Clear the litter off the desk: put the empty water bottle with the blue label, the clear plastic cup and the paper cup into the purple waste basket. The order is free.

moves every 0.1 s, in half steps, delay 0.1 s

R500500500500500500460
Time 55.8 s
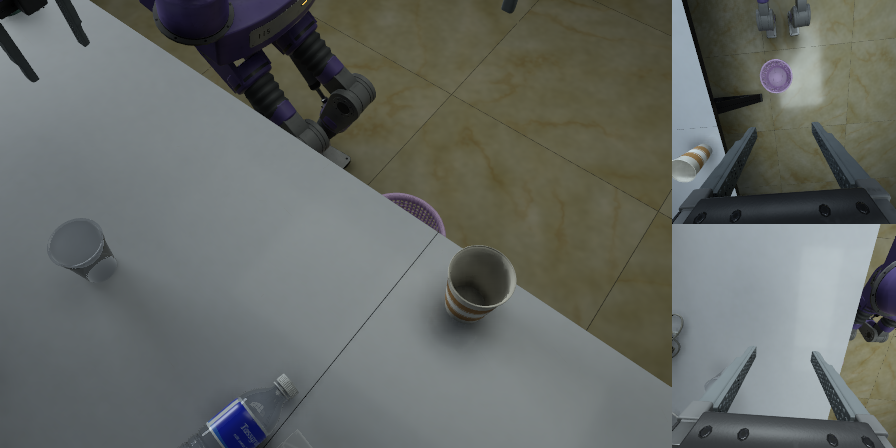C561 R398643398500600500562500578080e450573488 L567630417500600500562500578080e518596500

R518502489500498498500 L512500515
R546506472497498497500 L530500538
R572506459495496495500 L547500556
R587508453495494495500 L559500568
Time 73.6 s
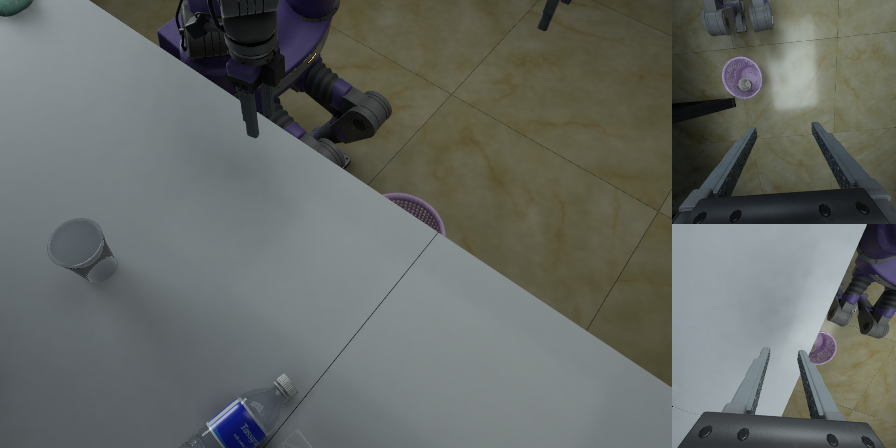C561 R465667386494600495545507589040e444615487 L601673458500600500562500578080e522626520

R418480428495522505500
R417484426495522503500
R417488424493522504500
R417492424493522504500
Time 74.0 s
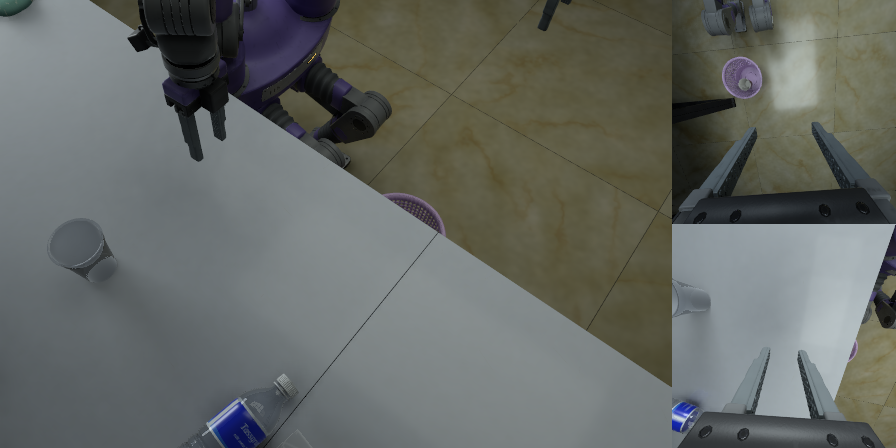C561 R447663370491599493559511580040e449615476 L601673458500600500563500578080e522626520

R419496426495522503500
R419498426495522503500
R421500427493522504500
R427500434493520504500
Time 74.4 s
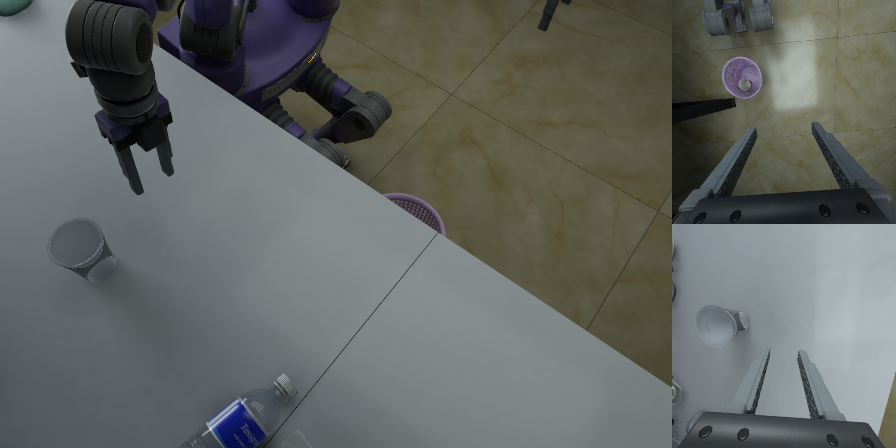C561 R429662354488599491572515568040e448617460 L601673458500600500563500578080e522626520

R436502442495516503500
R448502451496514501500
R460502463496512501500
R477502481
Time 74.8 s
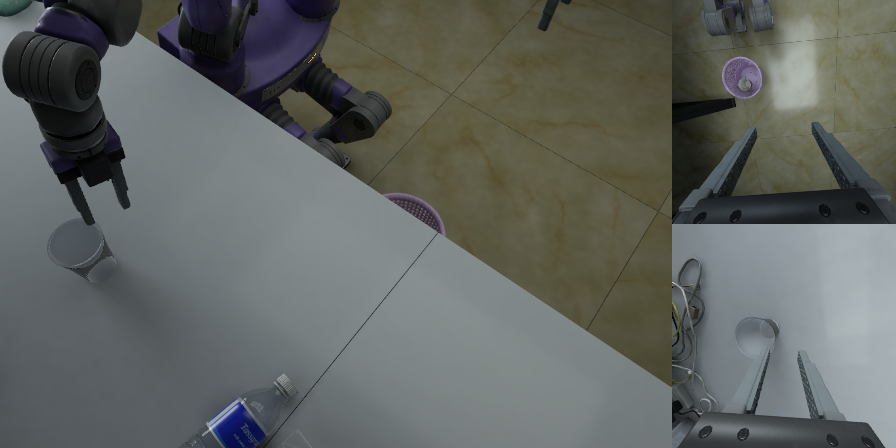C561 R417662343486598490579518559040e444620449 L601673458500600500563500578080e522626520

hold
hold
R502500500
hold
hold
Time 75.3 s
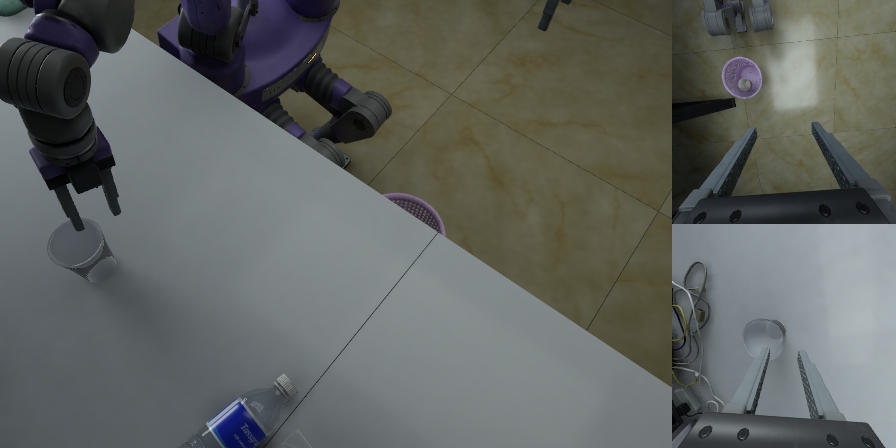C561 R417663342485598489579518559040e444620448 L601673458500600500563500578080e522626520

R490524502
R481548505498502500460
R482552503
R489542499
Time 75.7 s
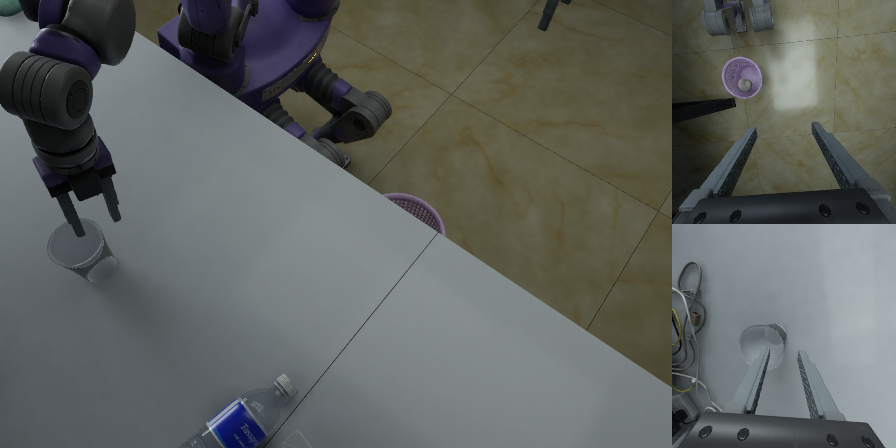C561 R414670343485598488579519558038e444620451 L601673458500600500562500578080e522626520

R495524497
hold
hold
hold
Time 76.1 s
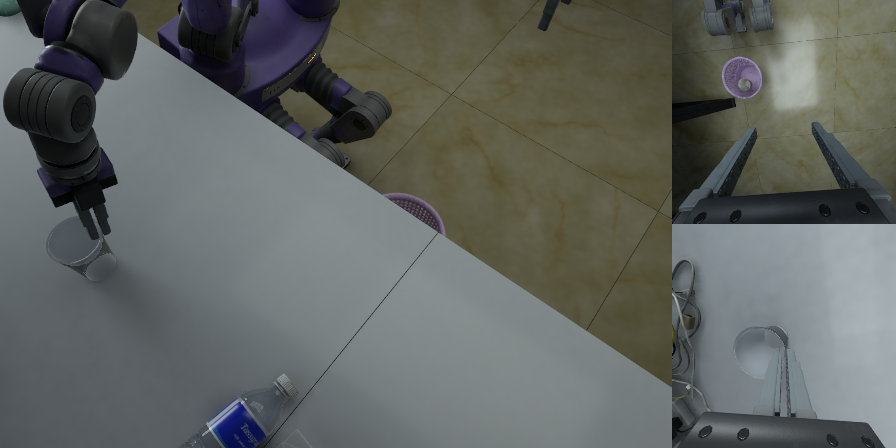C561 R413673343485598488579519558005e444620451 L601673458500600500563500578080e522626520

hold
hold
R502476500
R502450501
R510430508
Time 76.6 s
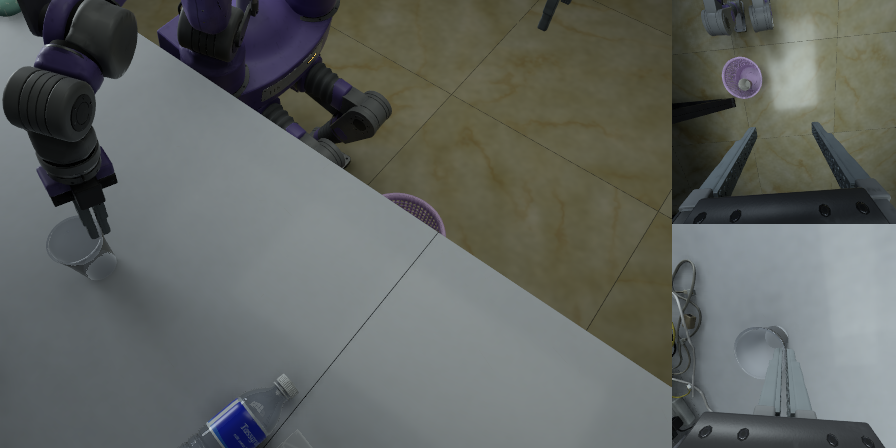C561 R413670342485598488579519558005e444620450 L601673458500600500563500578080e522626520

R522422513
R532430519
R537448522
R524472514
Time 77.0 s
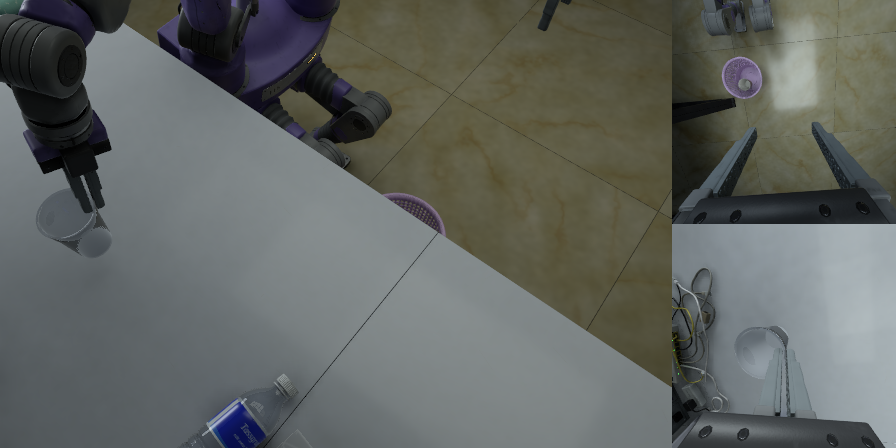C561 R419654346485598488579519558005e444620450 L601673458500600500563500578080e522626520

hold
hold
hold
R530498527
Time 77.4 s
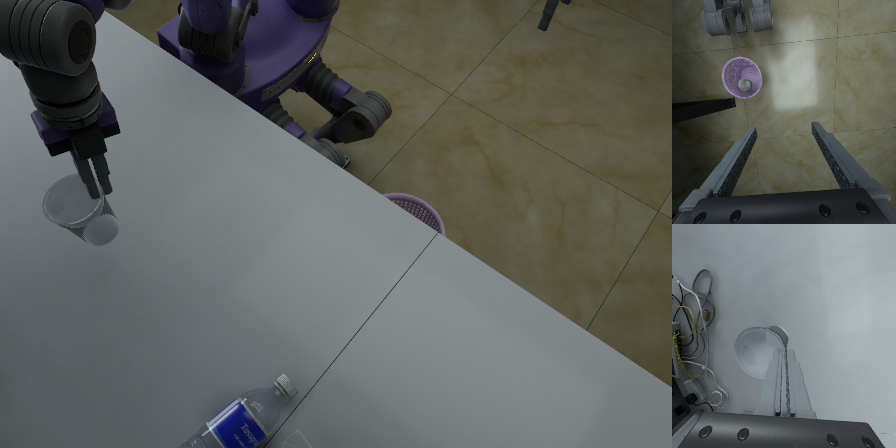C561 R421652347485598488579519558005e444620451 L601673458500600500563500578080e522626520

R561494554
R578492569
R580494572
R580496572502500500500
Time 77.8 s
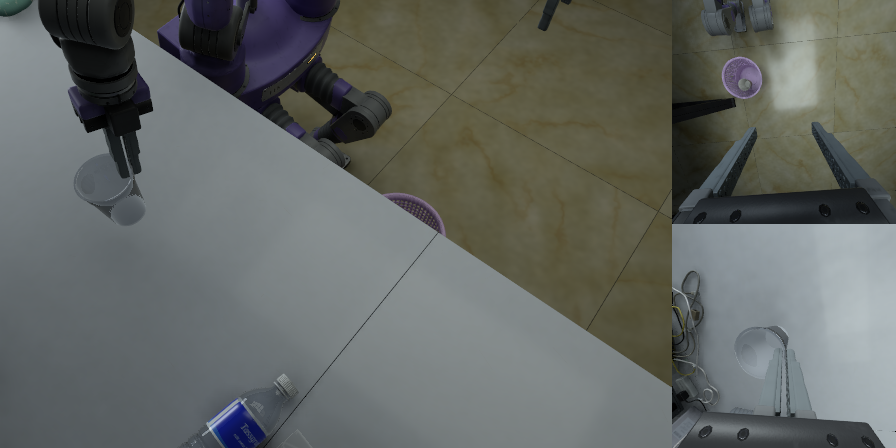C561 R434651359484598488579520558005e449616466 L601673458500600500563500578080e522626520

R582498572
R582500572
R582500572
R580504572
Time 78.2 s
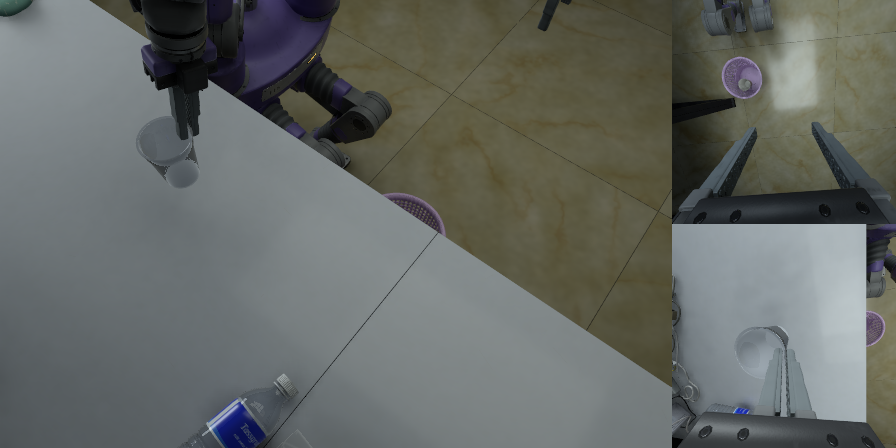C561 R452651375484598488579520558005e447615480 L601673458500600500562500578080e522626520

R580508572
R582510570
R582512570
R582518570502500500500
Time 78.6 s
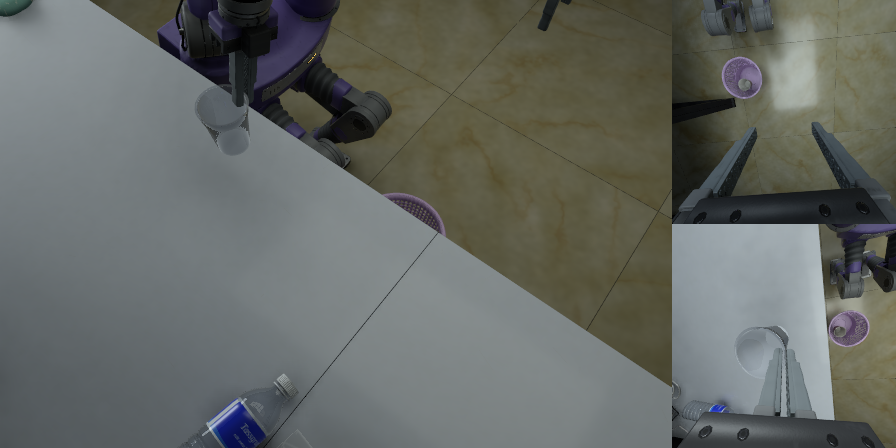C561 R470653390484598488579520558005e439615488 L601673458500600500562500578080e522626520

R582524570
R579532568
R578538565
R576546561502500500500
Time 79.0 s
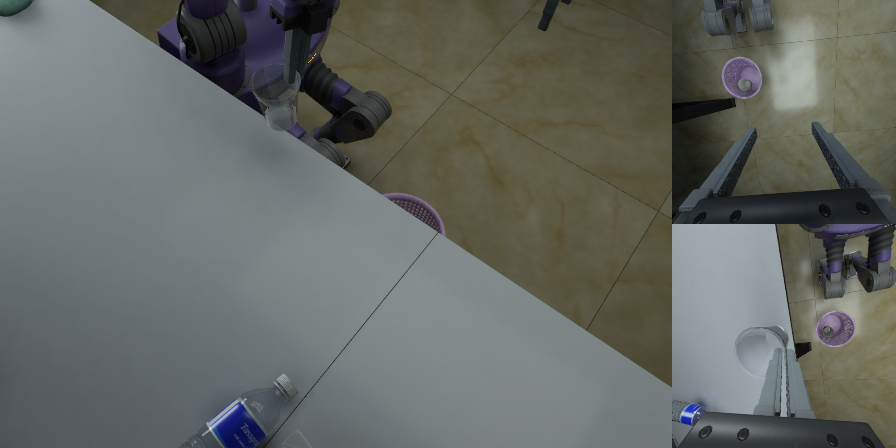C561 R487658405484598488579520558005e429614486 L601673458500600500562500578080e522626520

R575556557
R569568552
R563578544
R555588536
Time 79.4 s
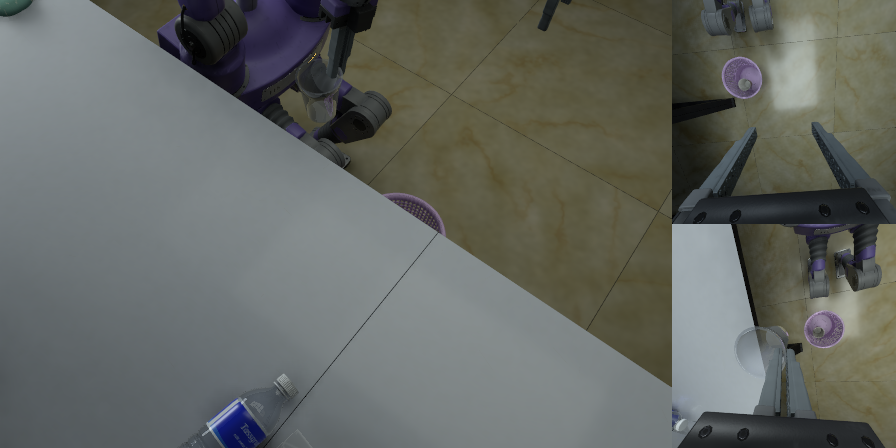C561 R502671418483598488579520558005e426614480 L601673458500600500563500578080e522626520

R546596527
R538600519
R531602515
R525604508500498500500
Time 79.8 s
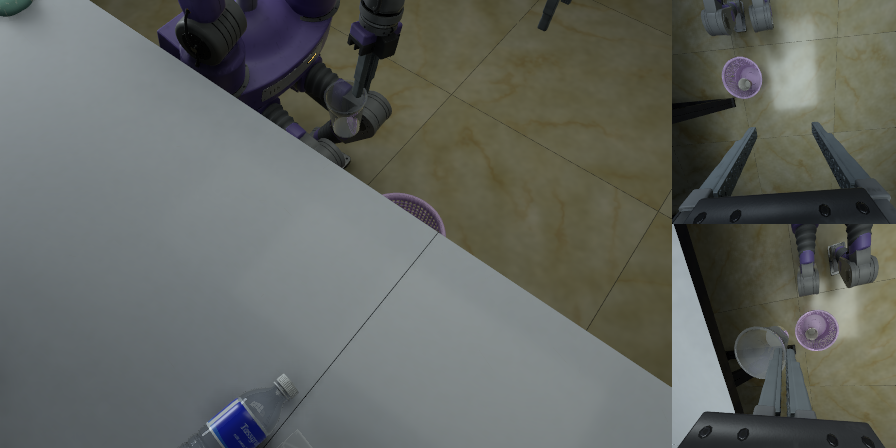C561 R512693423483598489579520558005e431614475 L601673458500600500563500578080e522626520

R521604503
R518606499
R518606497
R517606496
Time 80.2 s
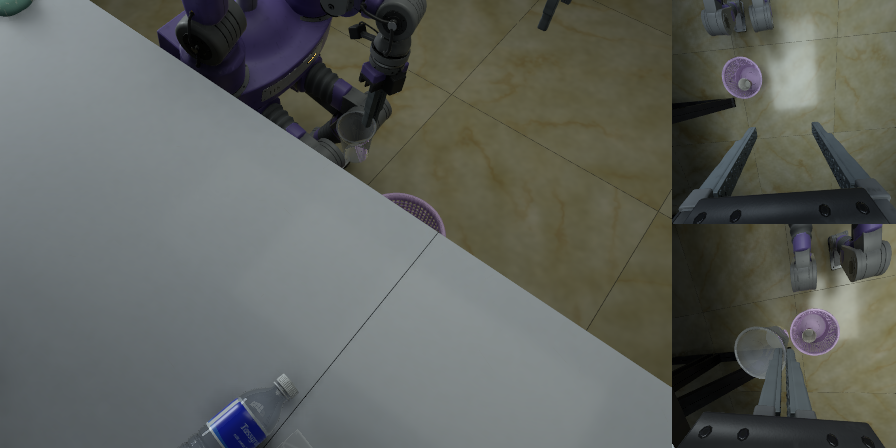C561 R516716424483598488578520559005e442615470 L601673458500600500563500578080e522626520

R515606494
R515606494
R517604496500500502500
R520604497
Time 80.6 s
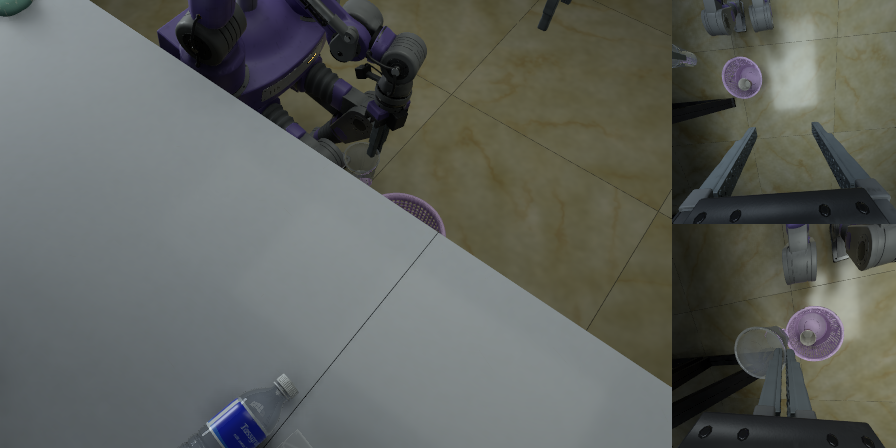C561 R520740422483598488578520559005e458620462 L601673458500600500562500578080e522626520

R522606496
R522604496
R524604498
R527604501
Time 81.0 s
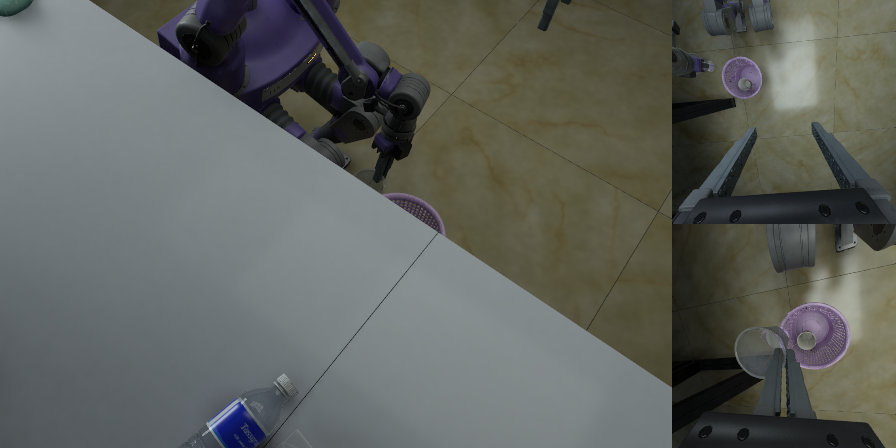C561 R524763422482598488578521559005e477631453 L601673458500600500562500578080e522626520

R530602503
R532598504
R532594504
R533584506
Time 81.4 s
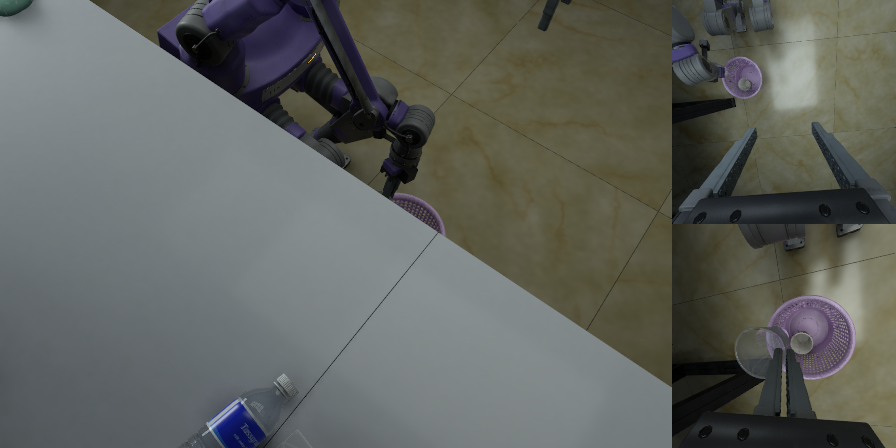C561 R531786422482598488578521559005e493648448 L601673458500600500562500578080e522626520

R529568507
R516538504
R504512501
hold
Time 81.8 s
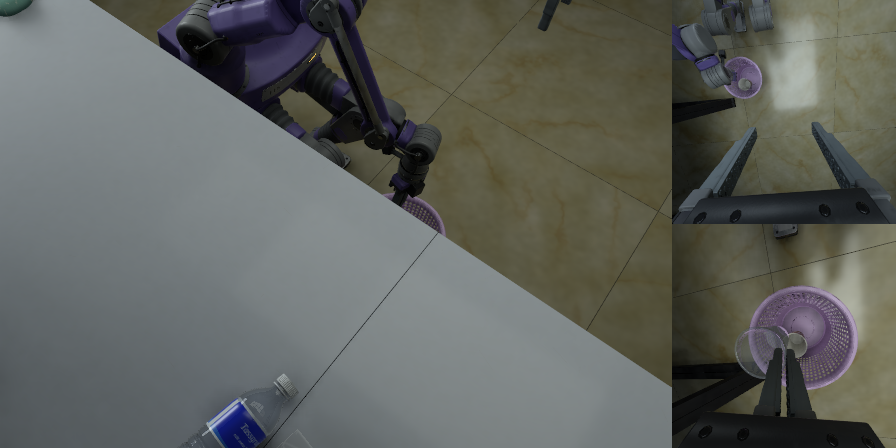C561 R536798423482598489578521559005e499656447 L601673458500600500563500578080e522626520

hold
R498530515
R495564528500502500500
R494586524
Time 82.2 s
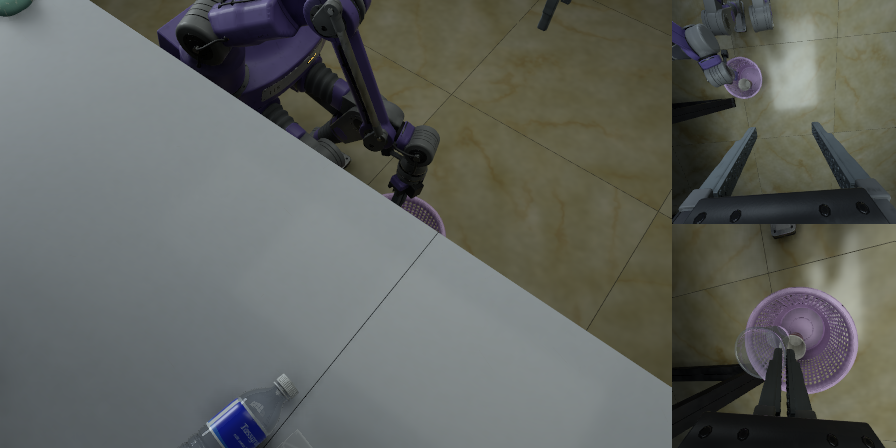C561 R535805426483598488579521558005e502662447 L601673458500600500562500578080e522626520

R497598513
R500604506
R499604502
R500600500
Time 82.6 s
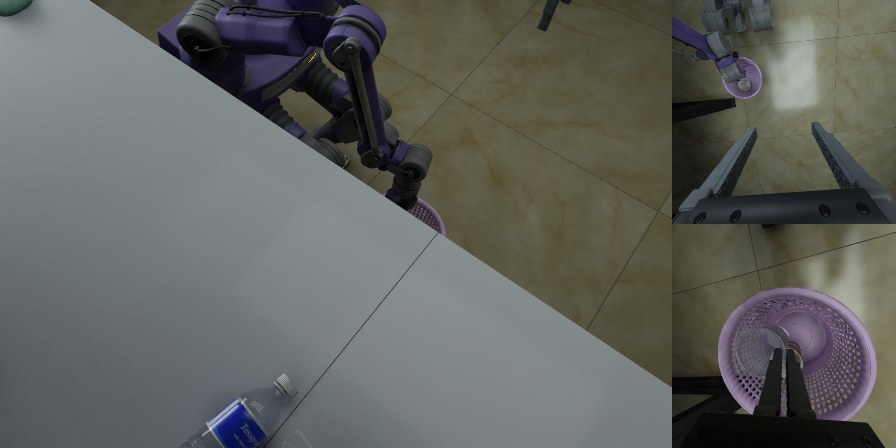C561 R535827428482598489579521558005e509682445 L601673458500600500562500578080e522626520

R500596500
R500586500
R500574500500500500519
R500560500
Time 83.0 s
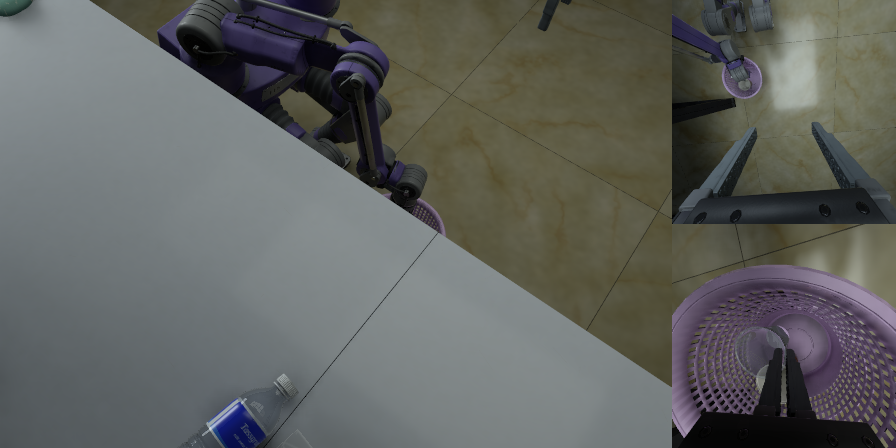C561 R535847428482598489579521558005e511701445 L601673458500600500562500578080e522626520

R500546500
R500526500
hold
hold
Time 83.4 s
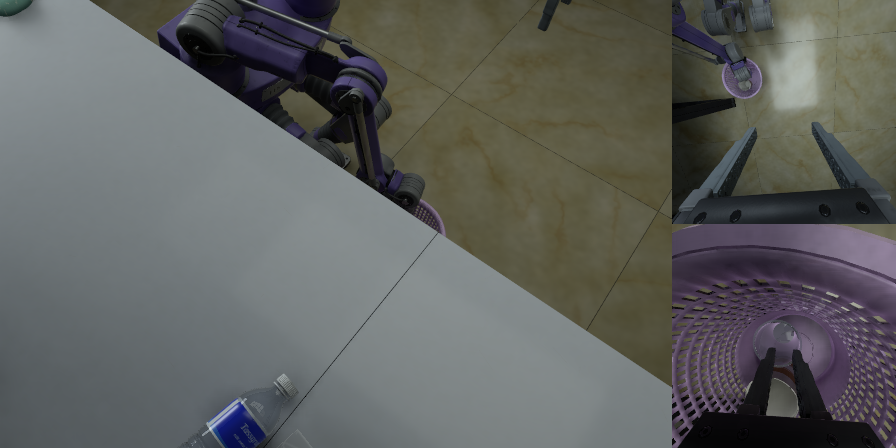C561 R535853428482598489579521558024e511708445 L601673458500600500563500578080e522626520

hold
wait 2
R500468500
R500434500
R500414500
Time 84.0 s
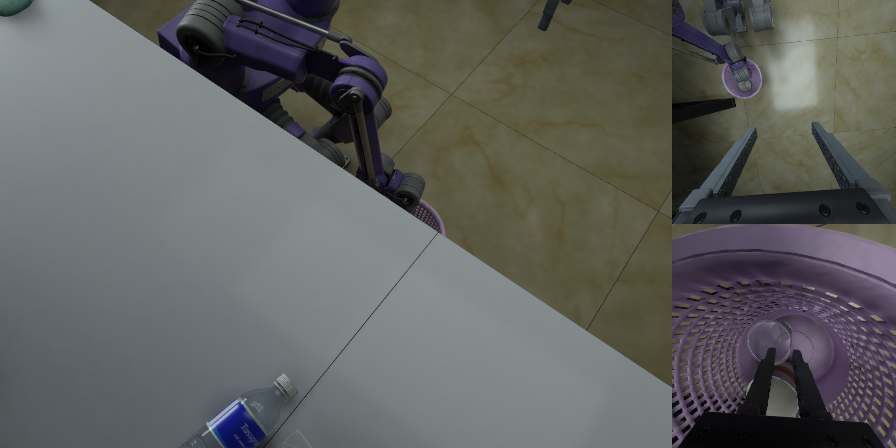C561 R535848428482598489579521558024e511701445 L601673458500600500562500578080e522626520

R500404500
R500398500
R500398500
R500400500
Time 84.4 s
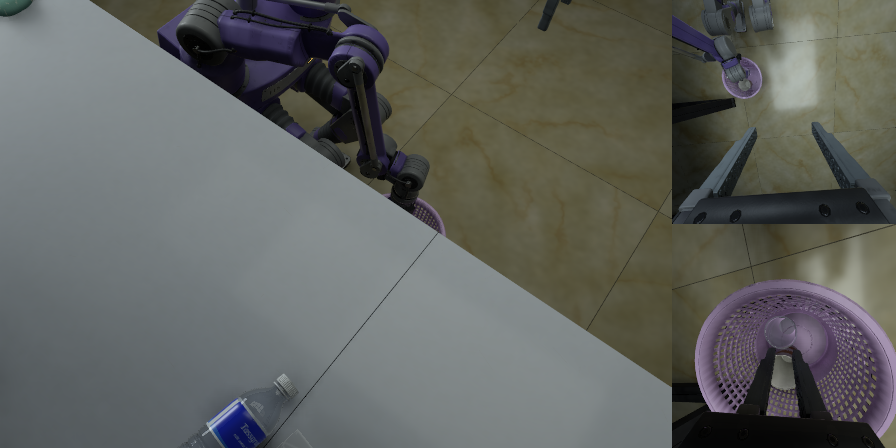C561 R535827428482598489579521558024e508679445 L601673458500600500563500578080e522626520

R500404500
R500412500498500500500
R500424500
R500438500
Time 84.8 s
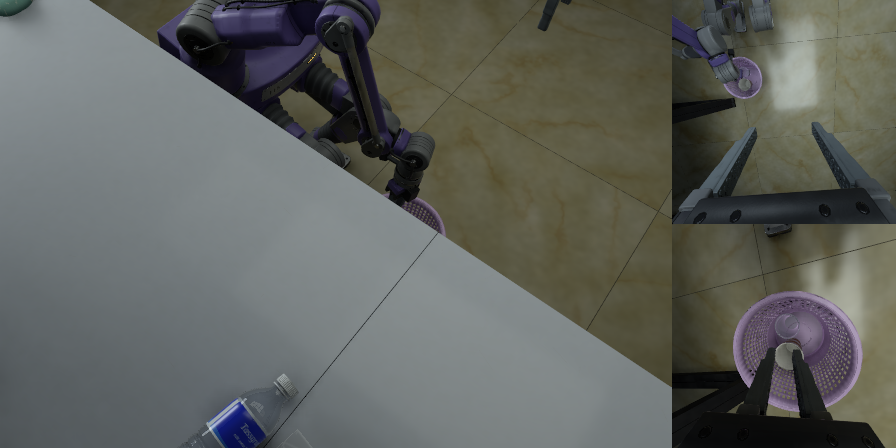C561 R535806428482598488579521558024e502661448 L601673458500600500563500578080e522626520

R500452500500498500500
R500474500
R500492500
hold
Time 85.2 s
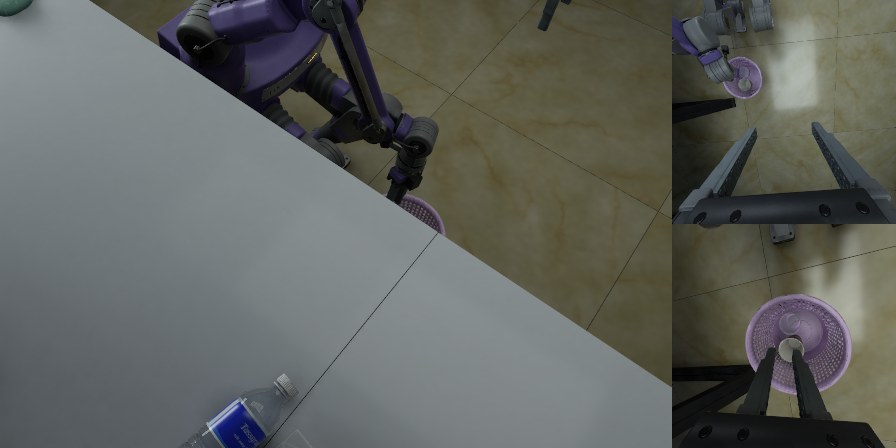C561 R535798428482598488578521559024e499656449 L601673458500600500562500578080e522626520

hold
hold
R500496500 L500496500
R500488500e498488500 L500488500e500492500
R498478500e497478503 L498478500e502484500
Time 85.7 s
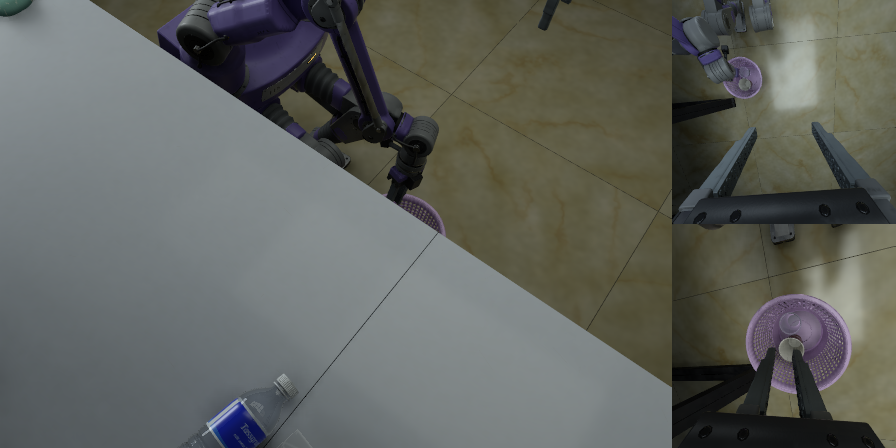C561 R535797428482598488578521558024e499654449 L601672458500600500563500578080e523626520

R498466500e493468504 L498466500e502476500
R500456500e491460504 L498456500e503472497
R500448500e489452507 L498446500e503470497
R500446500e489452507 L500446500e503468497
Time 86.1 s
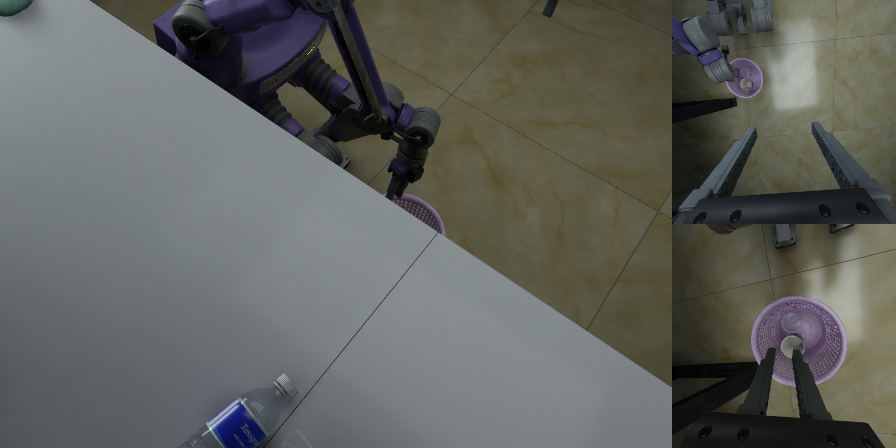C561 R534787429482598488578521558024e497646450 L601662458500600500562500578080e523620520

R502450500e493454506 L500450500e502464500
R502456500e497458505 L500456502e499458502
R500456500e497458505 L500454500e499456502
R500456500e499458504 L500454500e498456500
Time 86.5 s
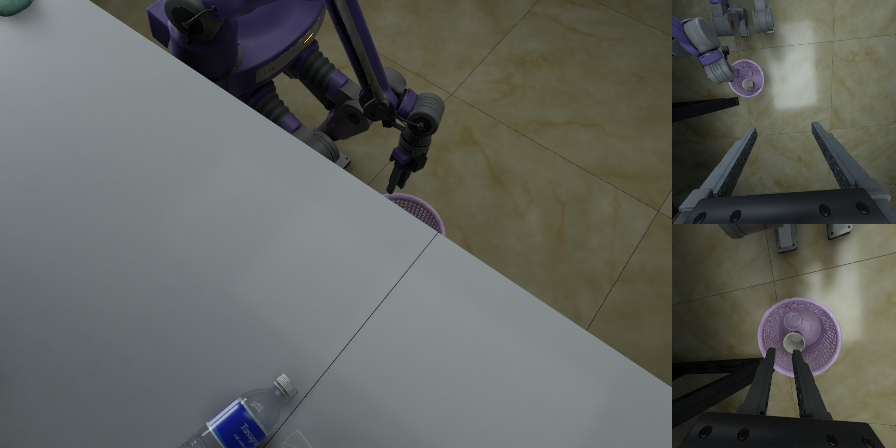C561 R535776428482598488578521558024e496636451 L601652458500600500562500578080e524611520

R500456500e499458502 L500456500e498456500
R502456500e499458502 L502458500e498456500
R501458498e500458502 L502458500e498456500
R500458498e500460502 L502458500e497454503
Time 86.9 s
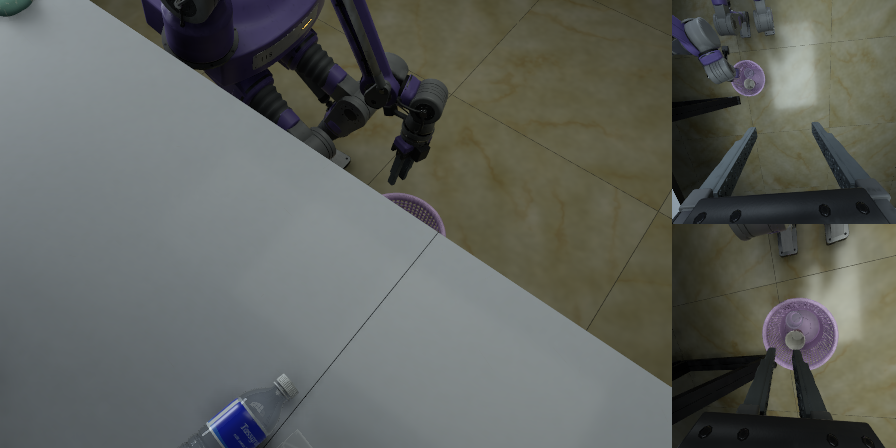C561 R535767428482598488578521558024e496626451 L601642458500600500563500578080e523601520

R500458500e500458502 L500458498e499456502
R500460500e502460501 L500460498e497456503
R500458500e500458502 L502458500e498456500
R500456500e500456502 L502456500e500458500
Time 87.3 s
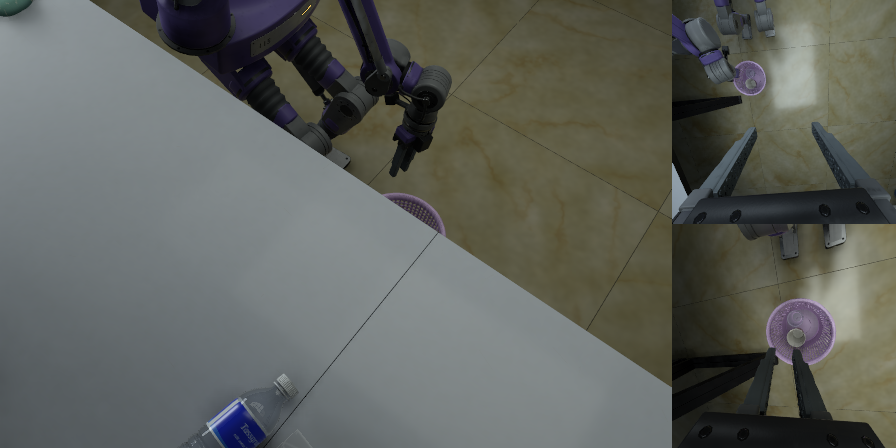C561 R535757428482598488578521558024e496617452 L601632458500600500563500578080e523592520

R500456500e500458502 L500458500e498456500
R500460500e502460500 L500460500e498458500
R500460500e502460500 L500460500e498458500
R500460500e502460500 L502460500e498458500
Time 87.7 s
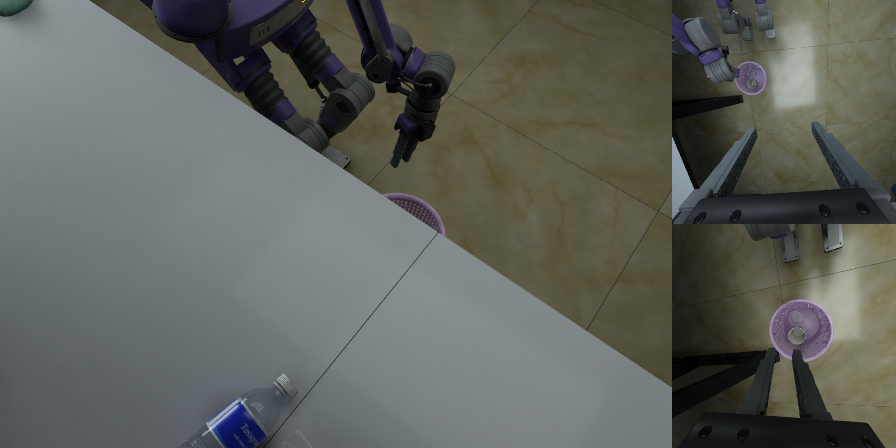C561 R535748428482598488578521558024e496608452 L601623458500600500563500578080e523582520

R500462500e504460499 L500462500e499456502
R500468500e508466498 L500468500e495452503
R500476502e510474498 L500476500e495456503
R500486502e506484499 L500488500e497474503
